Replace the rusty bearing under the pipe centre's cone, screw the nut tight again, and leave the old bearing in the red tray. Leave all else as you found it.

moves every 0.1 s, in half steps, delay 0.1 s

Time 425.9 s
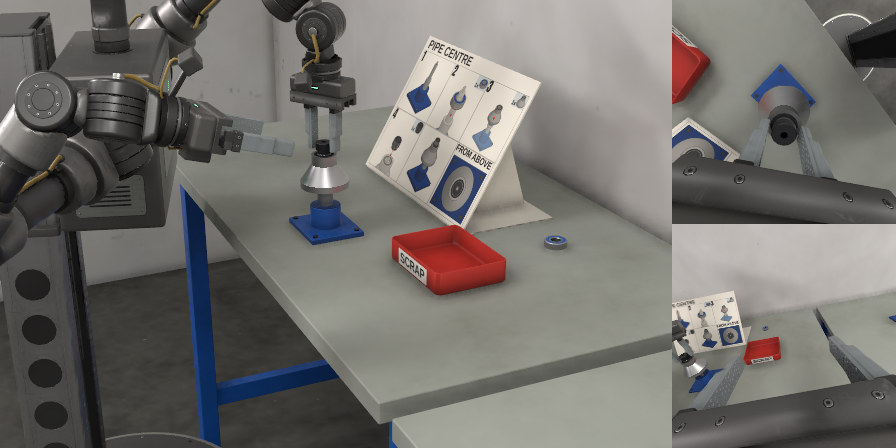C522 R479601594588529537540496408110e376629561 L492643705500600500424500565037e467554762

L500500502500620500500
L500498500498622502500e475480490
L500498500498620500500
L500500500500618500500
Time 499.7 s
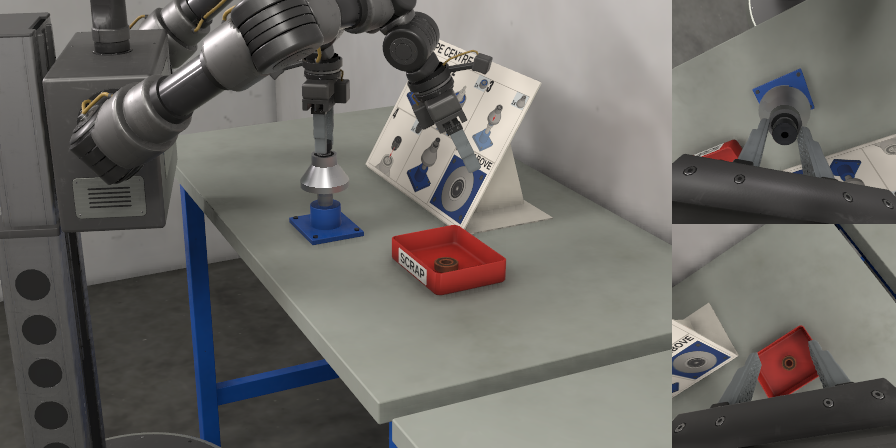C522 R552633655544590502505500400062e480568609 L492642705500600500501500600038e473561765

L500500500502380500500e498498498
L498500500502380500500e494494497
L498500500500380500500e502502500
L500500500500380500500e498498502
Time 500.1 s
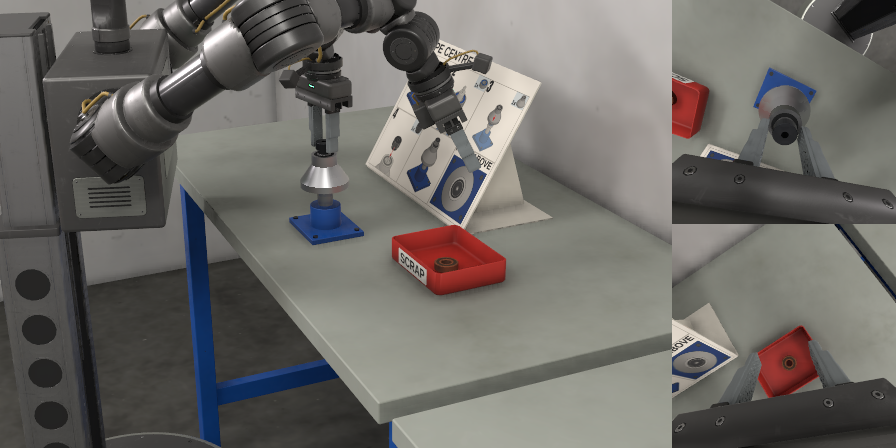C522 R552633656544590502505500400062e480568609 L492642705500600500434500575038e473561764

L500500502500380500500
L500500502500380500500e498498500
L500498500500378500500
L500498500500406500500e498496498
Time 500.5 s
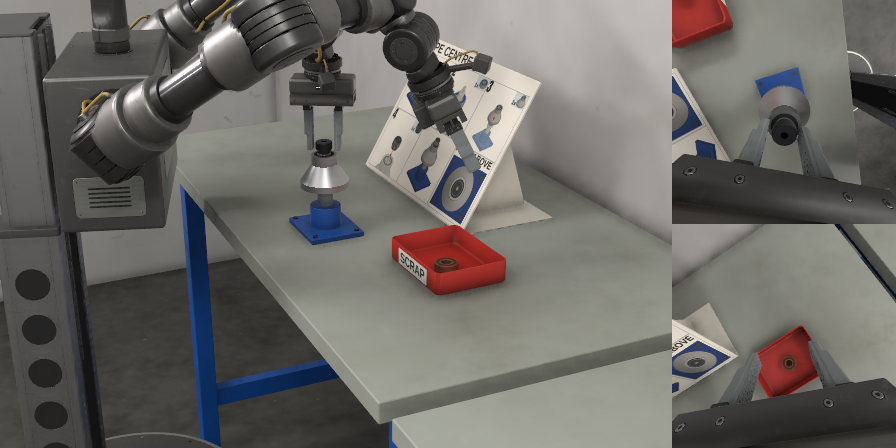C522 R552633656544590502505500400062e480568609 L492642705500600500400500502038e473561764

L498500500500448500500
hold
hold
L500500500500502500482
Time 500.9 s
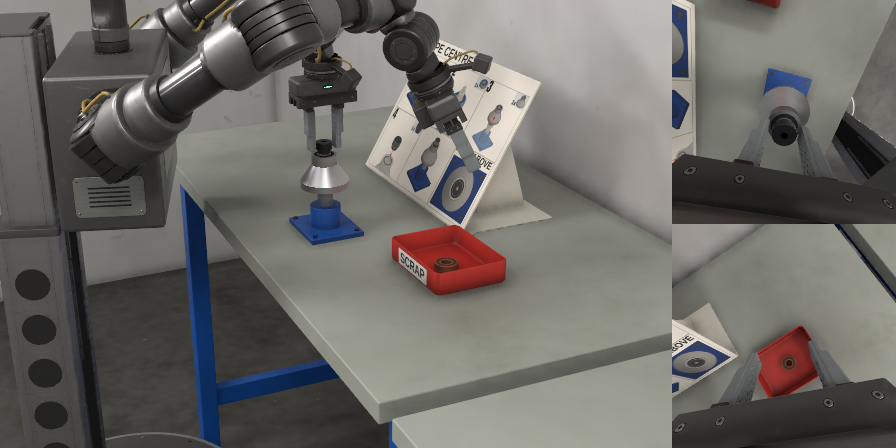C522 R552633656544590502505500400062e480568609 L492642705500600500409500459038e473561764

hold
L500500500500500500500
hold
hold
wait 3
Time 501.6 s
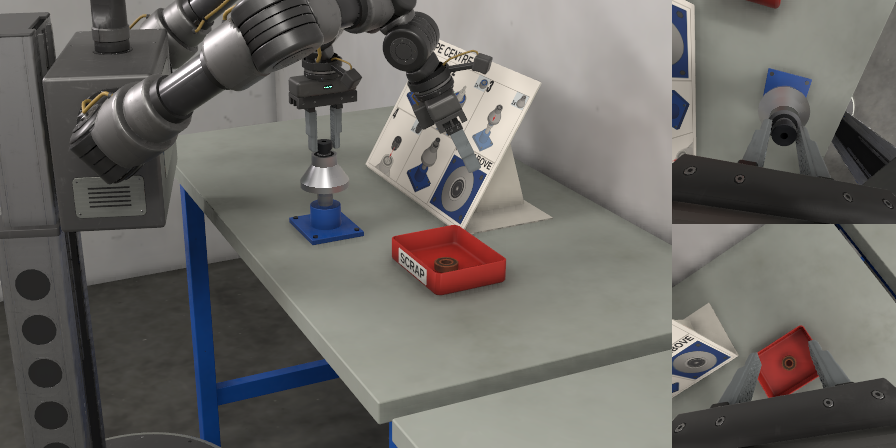C522 R552633656544590502505500400062e480568609 L492642705500600500409500460029e473561764

L500500500500524500500
L500500500500570500500
L500500500500606500500e480478496
L500500500500620500500
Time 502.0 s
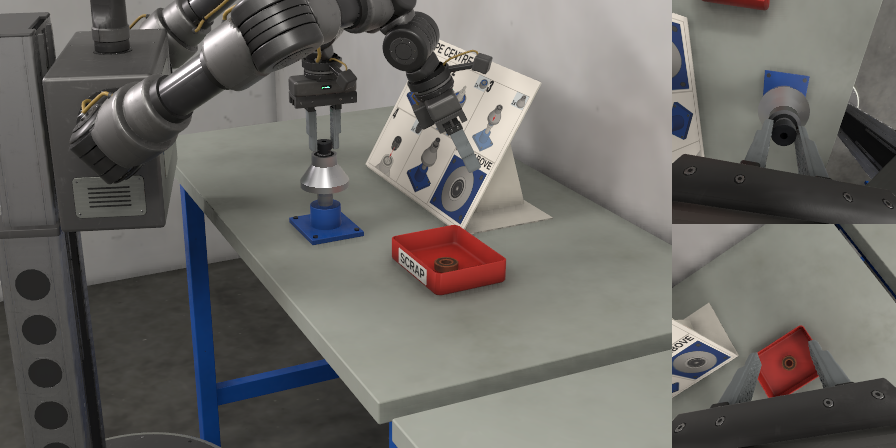C522 R552633656544590502505500400062e480568609 L492642705500600500401500489029e471559764

L500500500500618500500
L502500500500618500500
L502500500500620500500e475476492
L502500500500620500500
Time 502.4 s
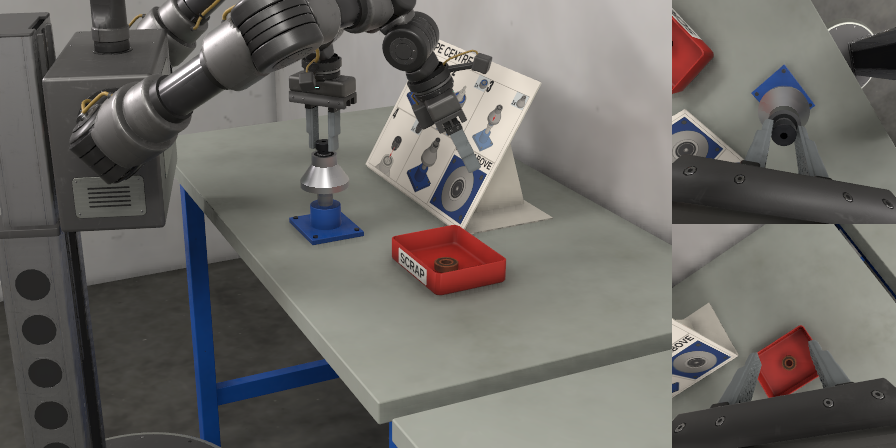C522 R552633656544590502505500400062e480568609 L492642705500600500418500558029e468556763

L502500500500620500500
L502500500500620500500
L502500500500620500500e473480487
L502500500500620500500
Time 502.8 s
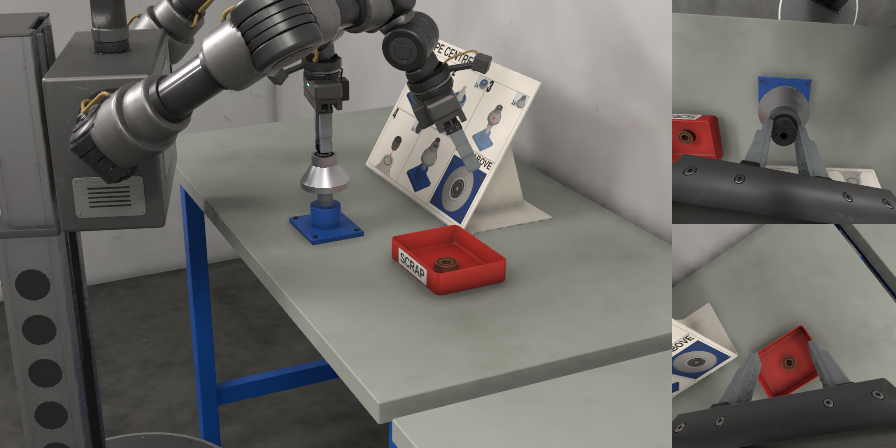C522 R552633656544590502505500400062e480568609 L492642705500600500498500600029e462550760

L502500500500620500500
L502500500500622500500
L502500498500622500500
L502500498500620500500
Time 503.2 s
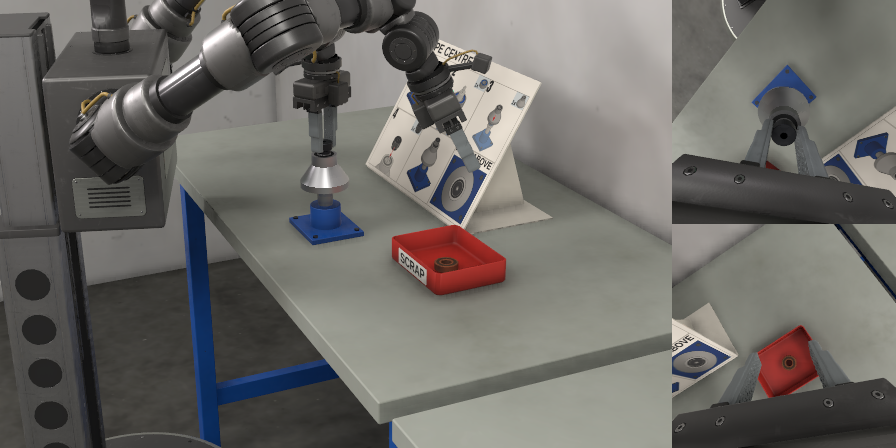C522 R552633656544590502505500400062e480568609 L492642705500600500566500576029e459548759

L502500498500620500500e492494495
L502500498500620500500
L502500498500622500500e502500502
L500500498500620500500e506504505
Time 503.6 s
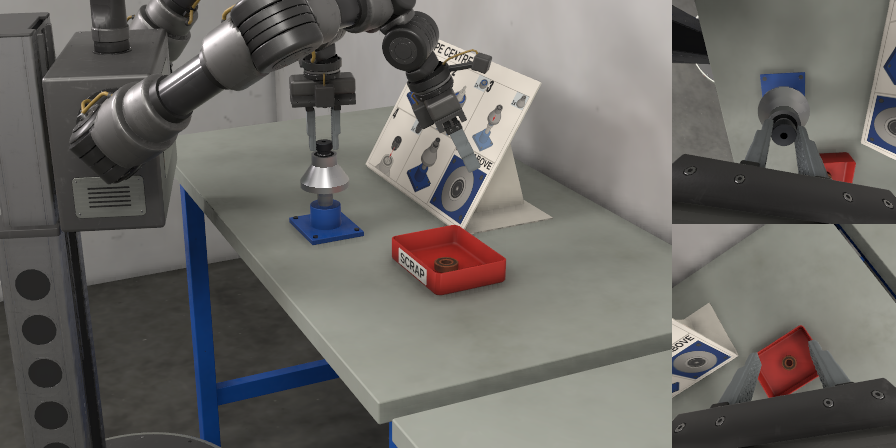C522 R552633656544590502505500400062e480568609 L492642705500600500600500491029e456546757

L500500498500620500500
L500500498500618502500e502502502
L500500498500620500500
L500500498500620500500
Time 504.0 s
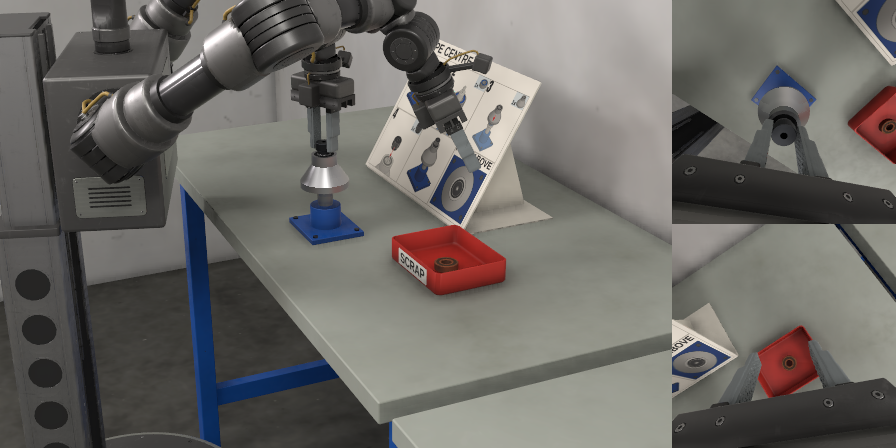C522 R552633656544590502505500400062e480568609 L492642705500600500560500420029e456546757

L500500500500596502500
L500500500500552500500
hold
hold
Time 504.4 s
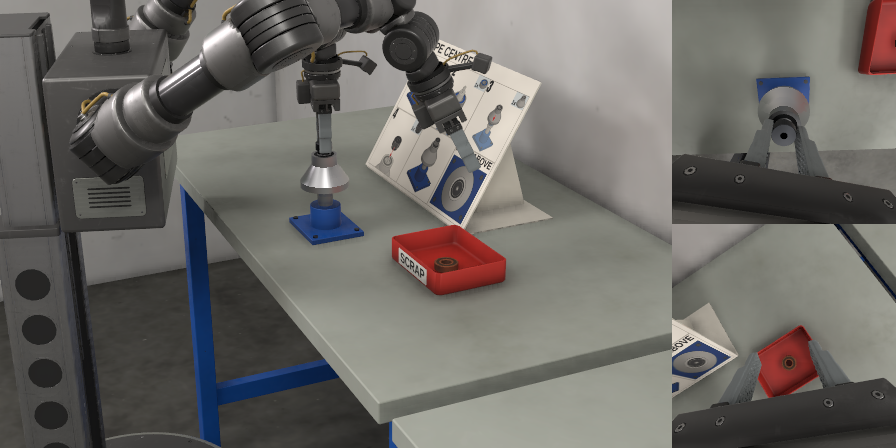C522 R552633655544590502505500400062e480568609 L492643705500600500511500401029e454545755

hold
L500500500500500500514
L500500500500500500508
hold
hold
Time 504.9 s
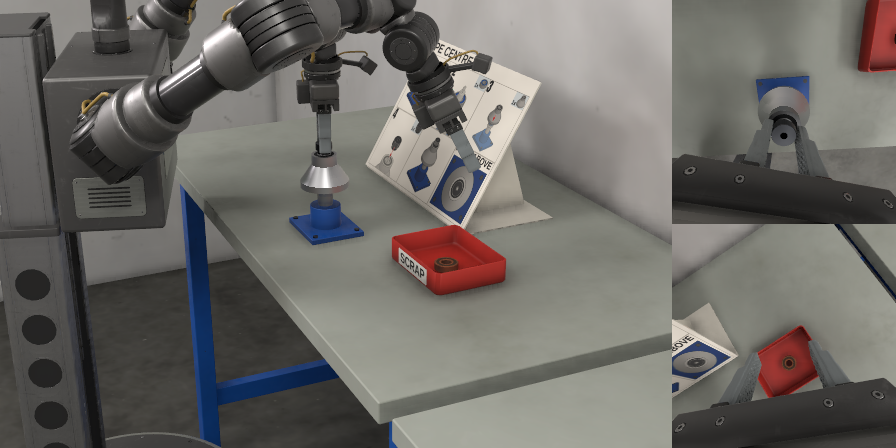C522 R552633656544590502505500400062e480568609 L492643705500600500510500401036e454545755

L500500500500492500500
L500500500500454500500
L500500500500410500500
L500500500500386500500
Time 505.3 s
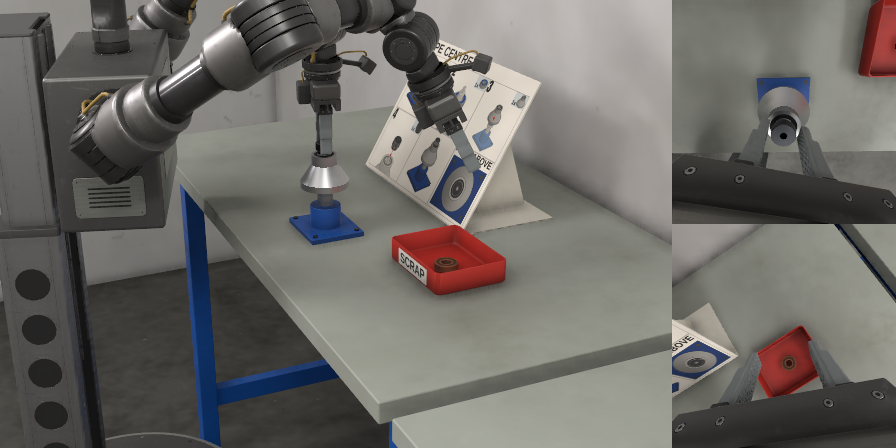C522 R552633655544590502505500400062e480568609 L492643705500600500522500403037e455546756

L500500500500380500500
L498500500500380500500
L498500500500380500500
L500500500500380500500
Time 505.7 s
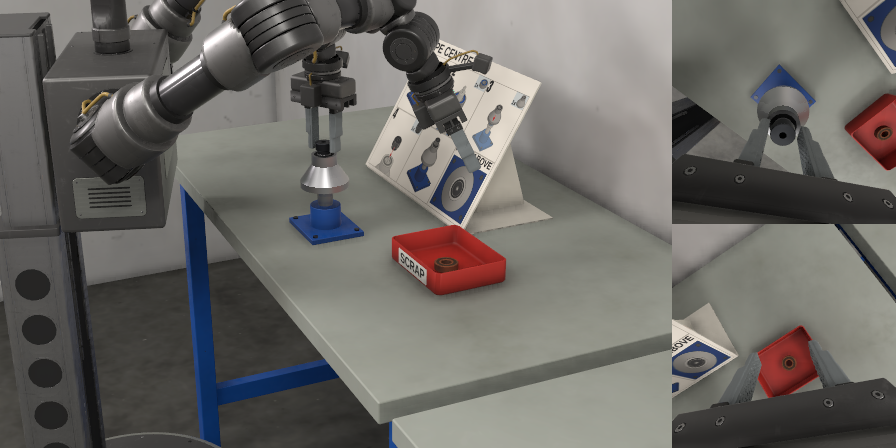C522 R552633656544590502505500400062e480568609 L492643705500600500586500449037e460549759

L500500500500380500500
L500498500500380500500
L500500502500378500500
L500500502500378500500e520518506
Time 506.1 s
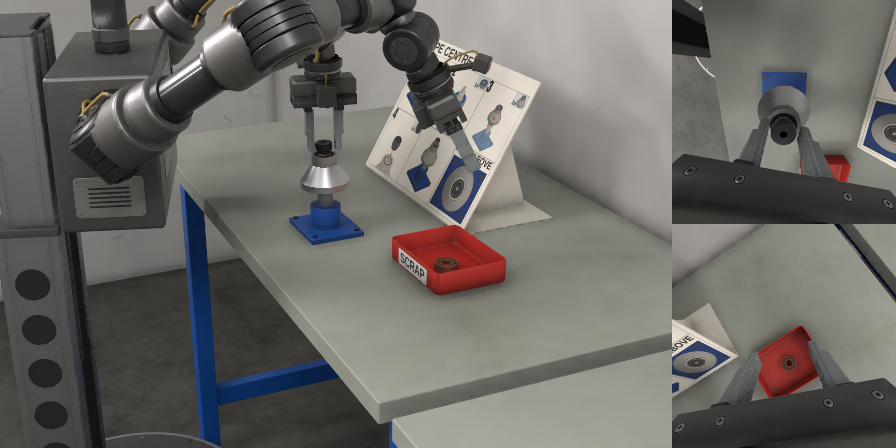C522 R552633656544590502505500400062e480568609 L492642705500600500596500529037e465553762

L500500500502380500500
L500500500502382500500
L498500500500380500500
L500500500500380500500
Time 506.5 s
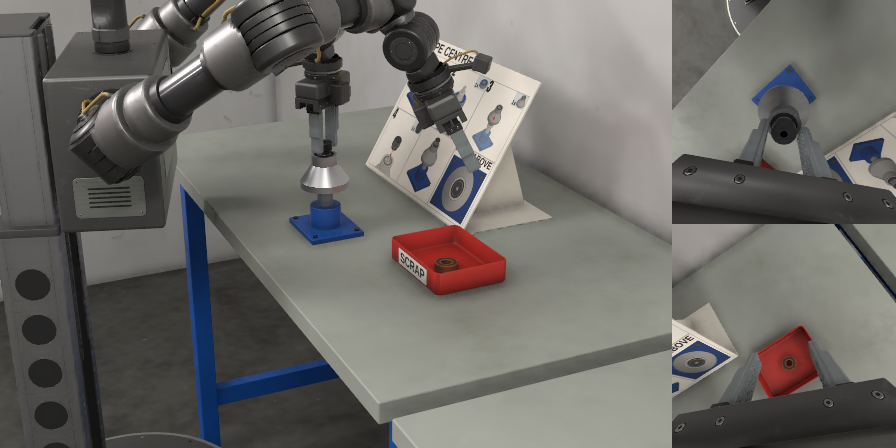C522 R552633655544590502505500400062e480568609 L492643705500600500533500594037e471558764

L500500500500380500500
L500500500500380500500e508508501
L500500500500380500500e500500500
L498500500502380500500e496496498
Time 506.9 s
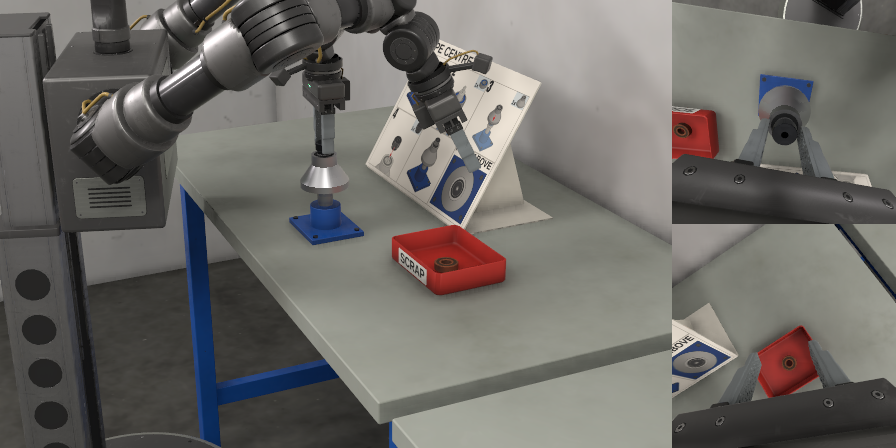C522 R552633656544590502505500400062e480568609 L493642705500600500451500587037e473561764

L498500500502380500500e500500498
L500500500500380500500e498498500
L500500502500380500500e502500502
L500500502500380500500e500500502
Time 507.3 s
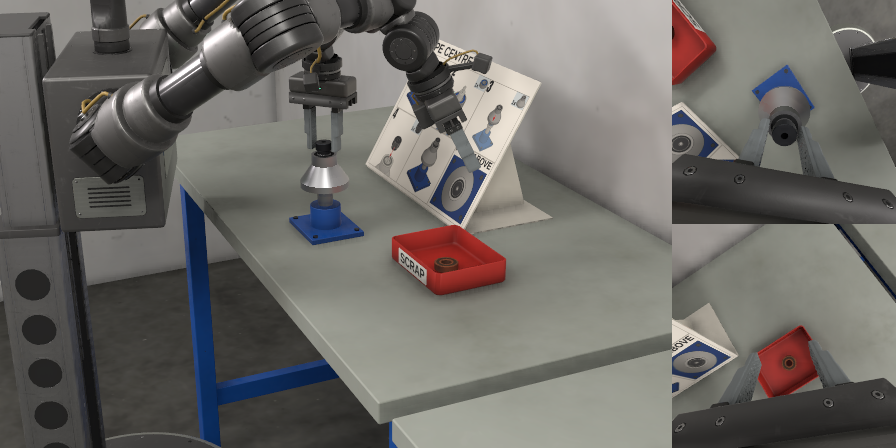C522 R552633656544590502505500400062e480568609 L492643705500600500402500522037e473561764

L500498500500388500500e500500500
L500500500500426500500
hold
L500500500500494500500
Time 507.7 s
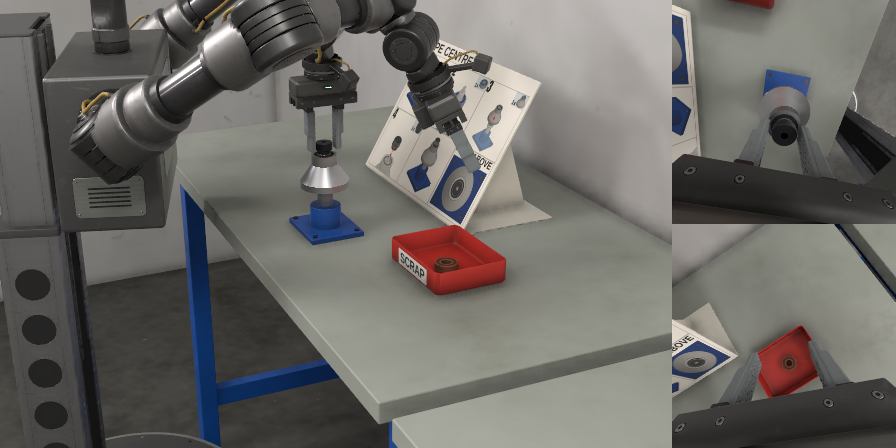C522 R552633656544590502505500400062e480568609 L492642705500600500408500462037e473561764

L500500500500500500482
hold
hold
hold
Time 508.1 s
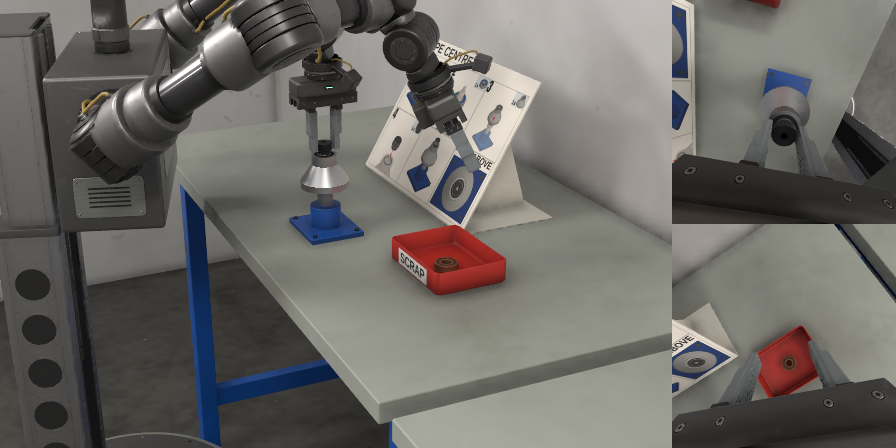C522 R552633656544590502505500400062e480568609 L492643705500600500409500460029e473561764

L500500502500508500500
L500500502500546500500
L500500502500590500500e484480496
L500500502500614500500
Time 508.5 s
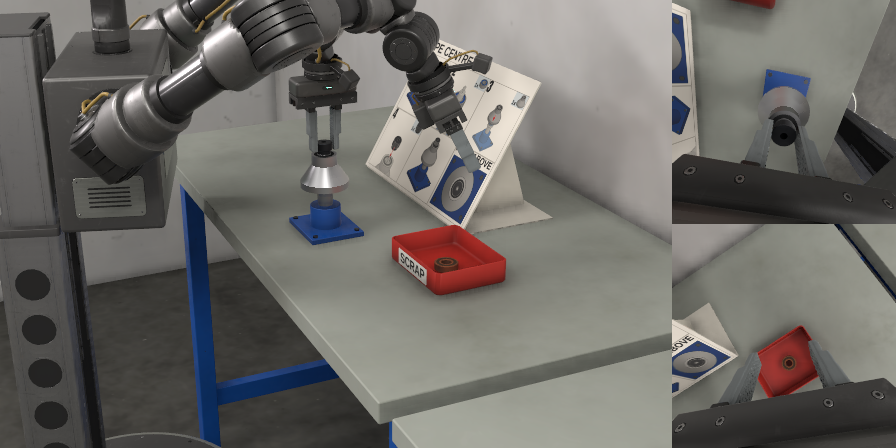C522 R552633655544590502505500400062e480568609 L492643705500600500402500479029e472559764

L500500502500620500500
L502500502500620500500
L502500502500620500500e475476492
L502500502500620500500
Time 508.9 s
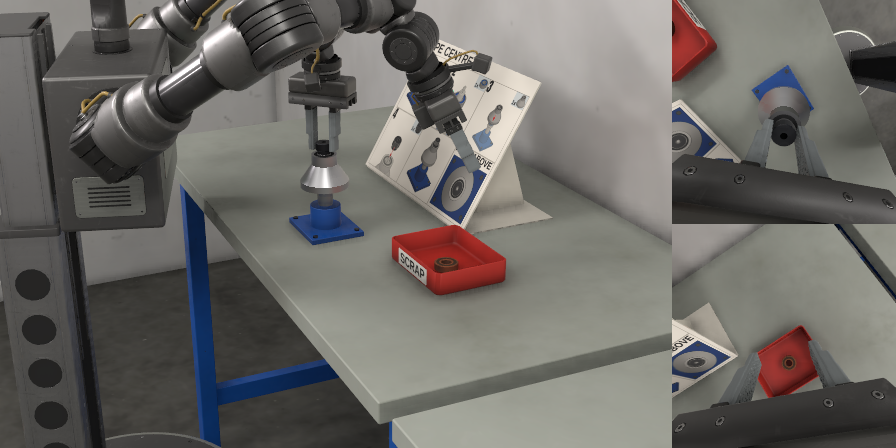C522 R552633655544590502505500400062e480568609 L492643705500600500413500549029e469556763

L502500500500622500500
L502500500500622500500
L502500500500622500500e471478485
L502500500500620500500
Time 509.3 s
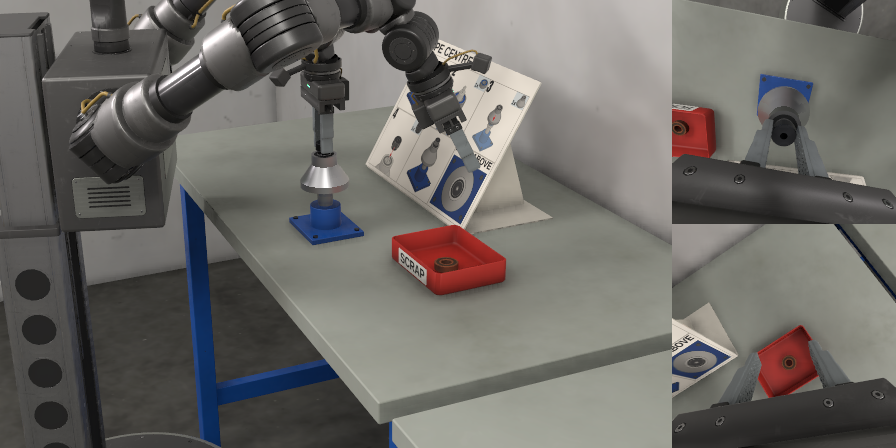C522 R552633656544590502505500400062e480568609 L492643705500600500488500599029e463551761

L502500500500618498500
L502500500500620498500
L502500498500620500500e473482483
L502500498500622500500
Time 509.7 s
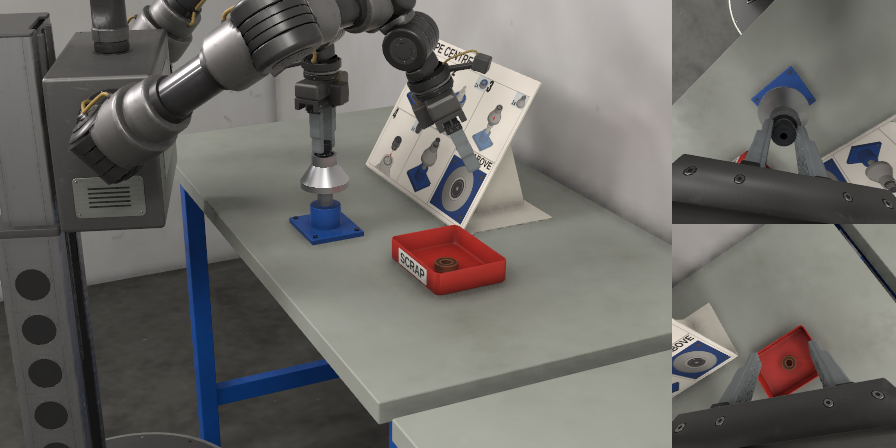C522 R552633656544590502505500400062e480568609 L492643705500600500566500575029e458548758

L502500498500620500500e487492493
L502500498500622500500e500500502
L502500498498620500500
L502500498498620500500e500500500
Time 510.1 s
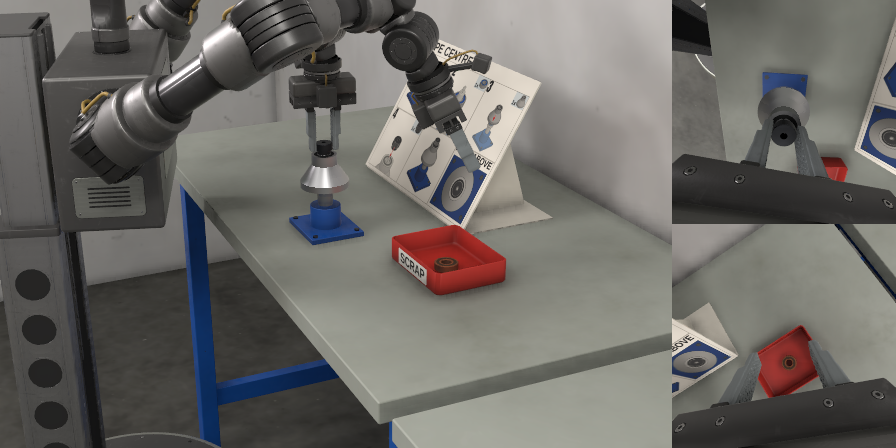C522 R552633656544590502505500400062e480568609 L492643705500600500600500502029e456546757

L500500498500620500500e506504503
L500500498500622500500
L500500498500622500500e502500500
L500500498500620500500
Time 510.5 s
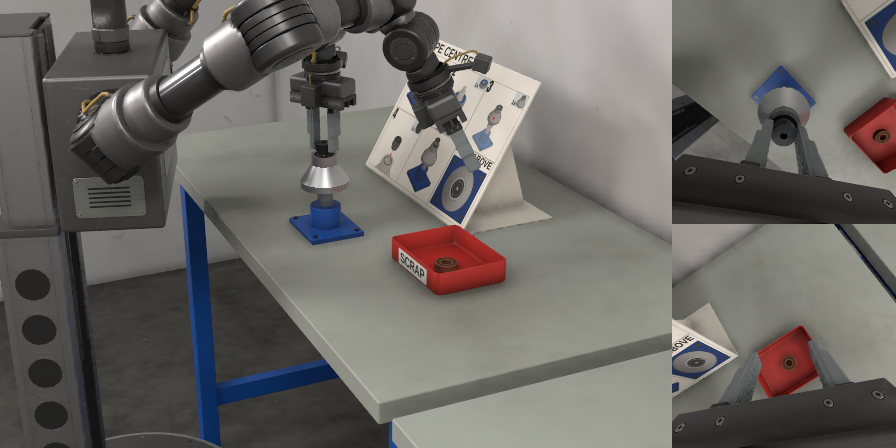C522 R552633656544590502505500400062e480568609 L492643705500600500575500434029e456546757

L500500498500612502500
L498500498500574500500
L498500500500530500500
hold
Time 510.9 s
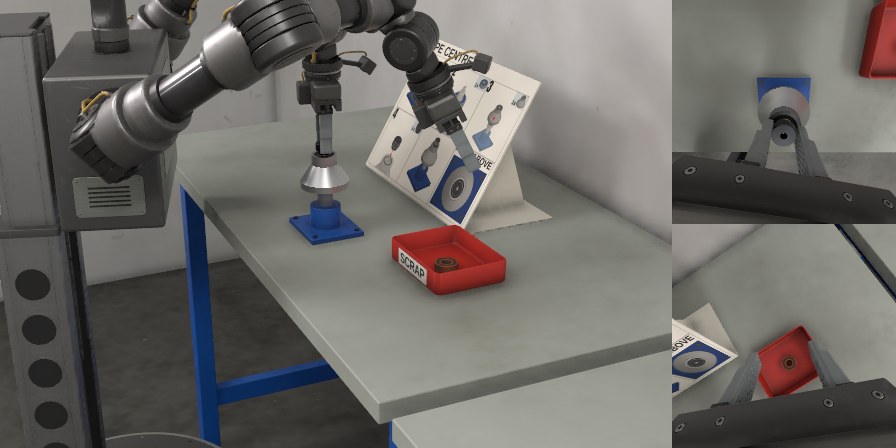C522 R552633656544590502505500400062e480568609 L492643705500600500512500401029e455545756

hold
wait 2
L498500500500500500515
L498500500500500500508
hold
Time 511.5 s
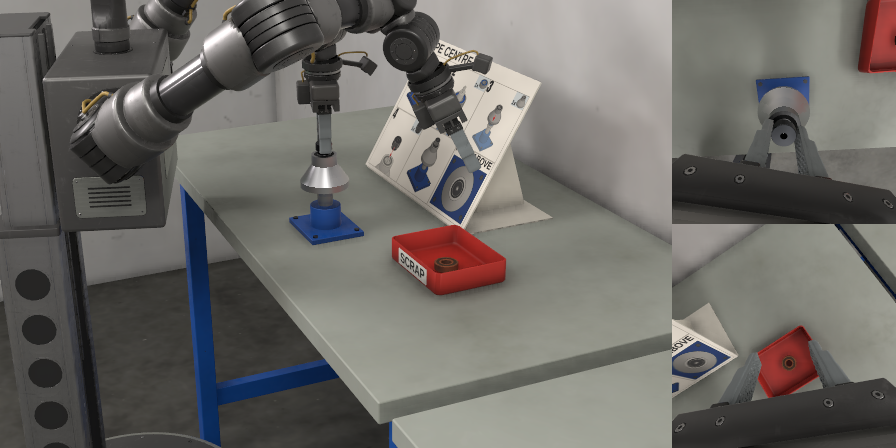C522 R552633656544590502505500400062e480568609 L492643705500600500511500401033e454545756

L500500500
hold
hold
L500500500500492500500
L500500500500454500500
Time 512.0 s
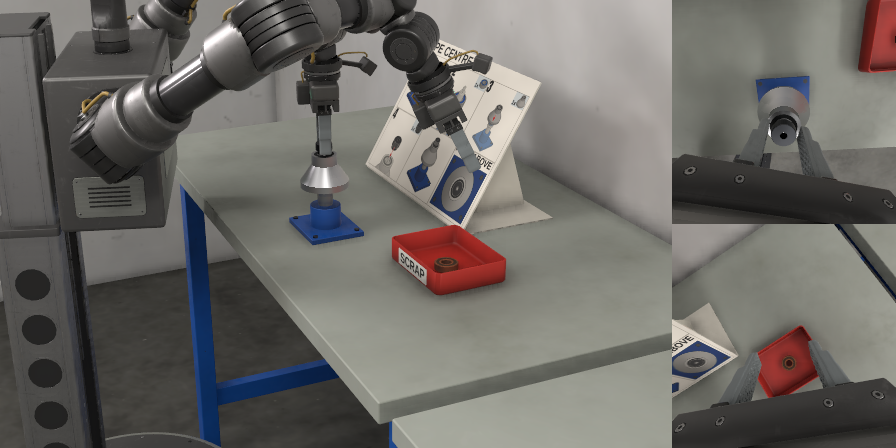C522 R552633656544590502505500400062e480568609 L492643705500600500511500401037e454545756

L500498500500412500500
L500500500500386500500
L500500500500380500500
L500500500500380500500
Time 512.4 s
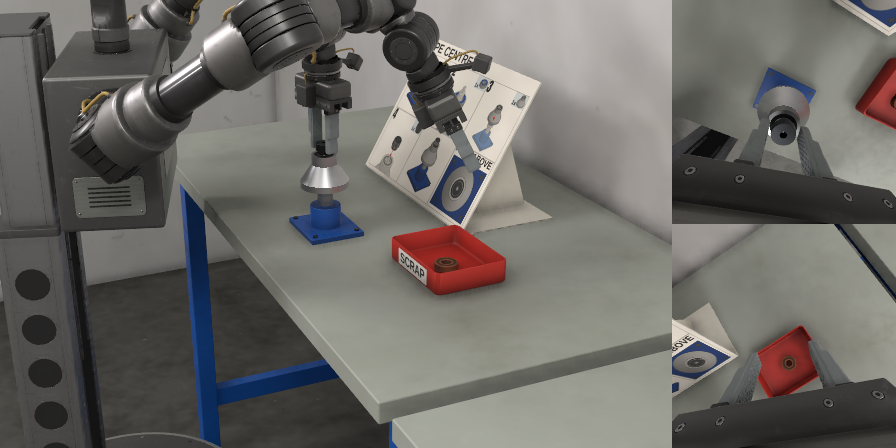C522 R552633656544590502505500400062e480568609 L492643705500600500566500425037e458547758

L500500502500380500500
L500500500500380500500e521516512
L500500500500380500500
L500500500500380500500
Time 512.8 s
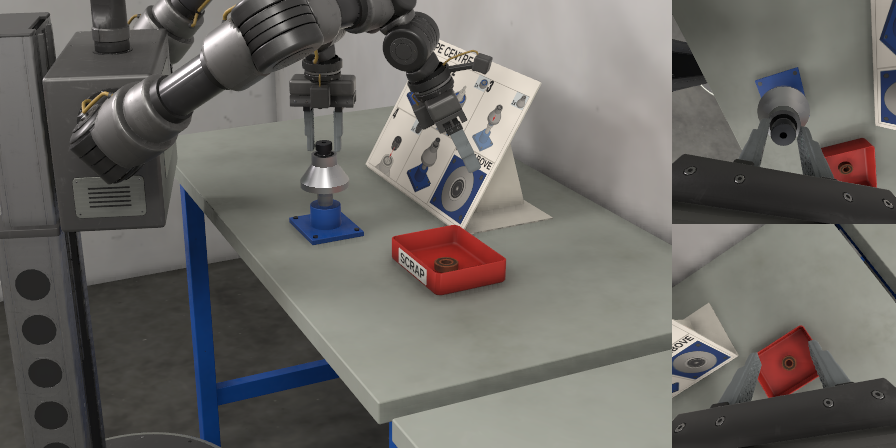C522 R552633656544590502505500400062e480568609 L492643705500600500600500499037e463551761

L500500500500380500500
L500500500500380500500
L500500500502380500500
L500500502502382500500e516516504
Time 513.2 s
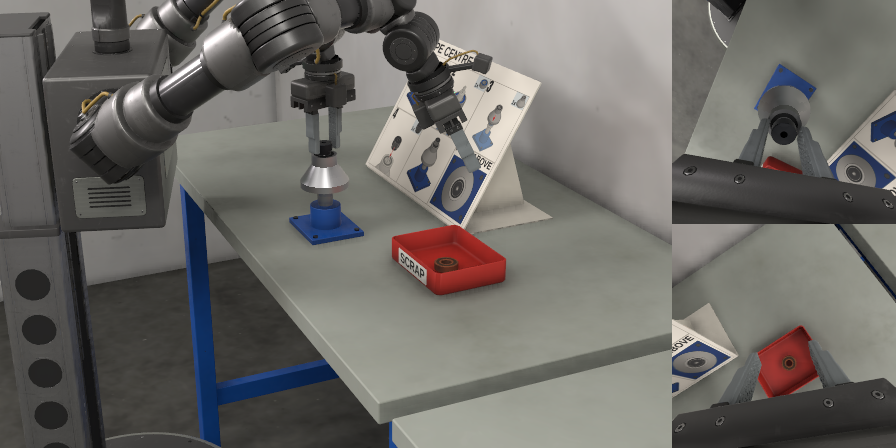C522 R552633656544590502505500400062e480568609 L492643705500600500568500573037e468555763

L498500500500380500500
L498500500500380500500
L500500500500380500500
L500500500502380500500e508510501
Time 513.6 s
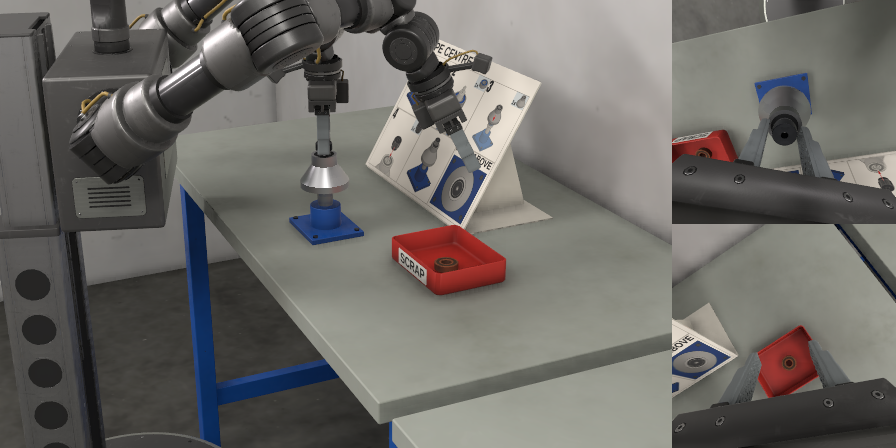C522 R552633656544590502505500400062e480568609 L492643705500600500491500600037e472559764

L500500500502380500500e502504498
L498500500500380500500e498498500
L498500500500380500500e500500502
L500500502500380500500e498498500
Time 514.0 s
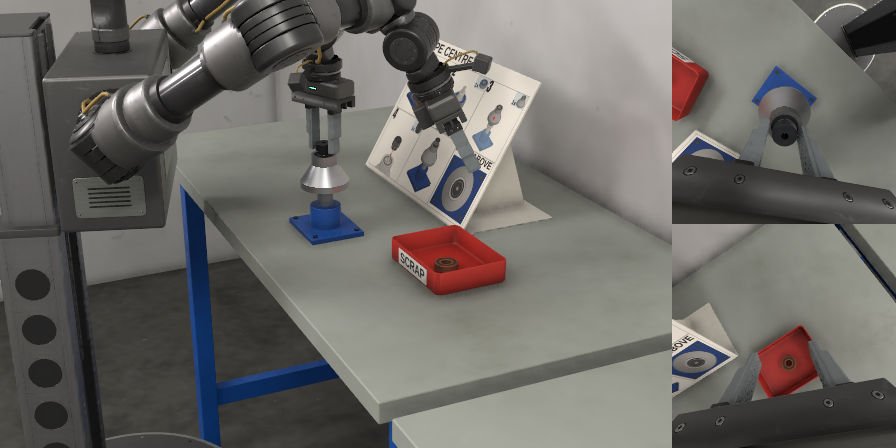C522 R552633655544590502505500400062e480568609 L492643705500600500420500560037e473561764

L500500500500380500500e500500500
L500500500500380500500e500500500
L500498500500388500500e500500500
L500500502500428500500
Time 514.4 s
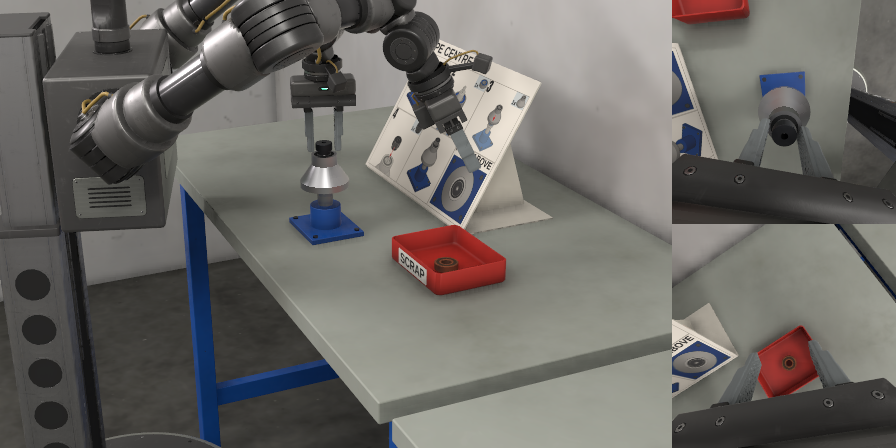C522 R552633656544590502505500400062e480568609 L492643705500600500402500481037e473561764

L500500500500468500500
hold
L500500500500500500482
hold
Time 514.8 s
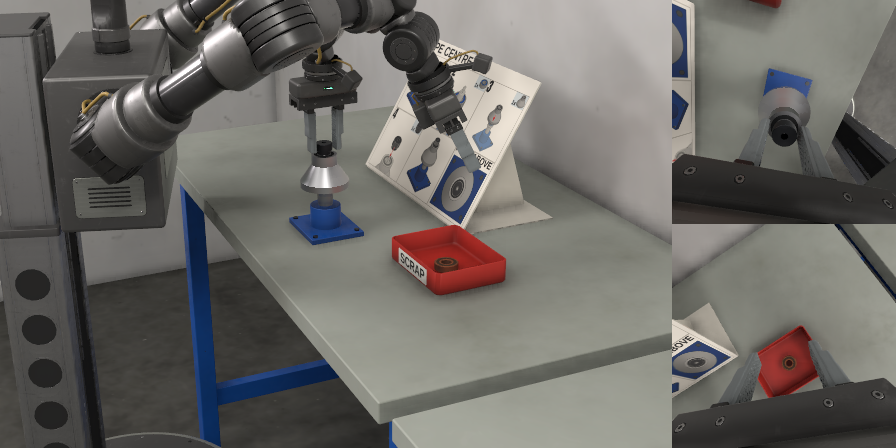C522 R552633656544590502505500400062e480568609 L492643705500600500409500459037e473561764

hold
hold
L500498502500508500500
L500498502500542500500
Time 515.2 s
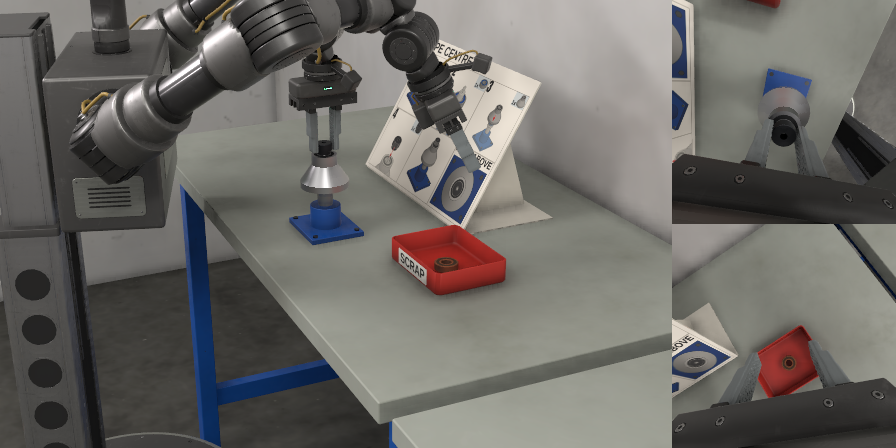C522 R552633655544590502505500400062e480568609 L492643705500600500408500461029e473561764

L500500502500582500500
L500500502500604500500e480478494
L500500502500608500500
L502500502500610500500
